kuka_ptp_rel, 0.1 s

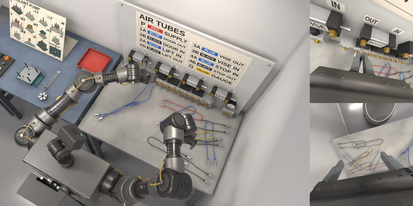R joints -6 146 24 111 -72 55 136, 386 -398 371, 0 0 -100, 0 100 0, 110. L joints 106 -13 -98 45 -68 -10 -26, 732 -73 211, 62 -10 -78, 3 -99 15, 11. Torso joints 655. Base. Camera -97 -449 1692, 41 17 -90, 47 -88 5

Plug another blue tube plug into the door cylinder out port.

R: PTP_REL {A1 -0.11, A2 0.06, A3 0.02, A4 -0.09, A5 0.03, A6 0.01, A7 -0.01}
L: PTP_REL {A1 -0.06, A2 -0.04, A3 -0.01, A4 -0.20, A5 0.05, A6 0.05, A7 -0.15}
L: GRIP(0.3)
